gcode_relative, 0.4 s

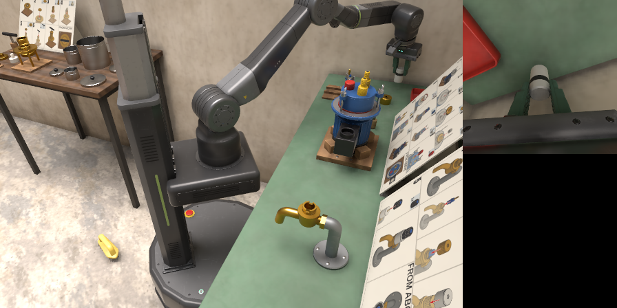R 812 179 833, 21 15 -97, -58 81 0, 28. Base. Camera -49 -948 1459, 12 78 -61, 98 -20 -6

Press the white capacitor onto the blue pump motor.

G91 G1 X-64.3 Y-19.1 Z70.0 A0.0 B0.0 C0.0 S17.7
